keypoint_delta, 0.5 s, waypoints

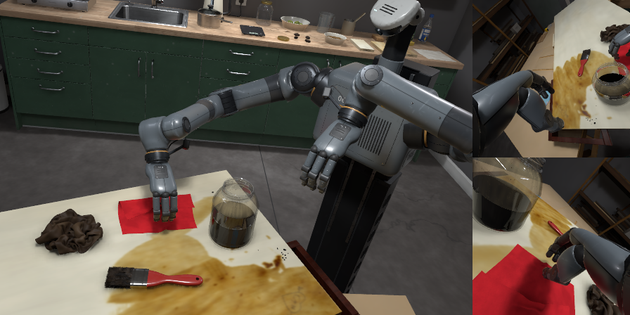R -89 726 834, 4 99 -11, 32 -11 -94, 22, tips 17 27 123, 25 66 125, 6 66 124, -14 66 121. L 257 496 751, 0 100 1, 62 -1 79, 58, tips 17 -10 124, 27 -84 125, 6 -84 125, -16 -84 121. Camera 1684, 7 53 84, 99 -14 0

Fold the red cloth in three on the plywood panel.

R508503477492497522490505521t500500500i500500500r500499500 L500500500497500497502500504t500500500i500500500m500500500r500501500
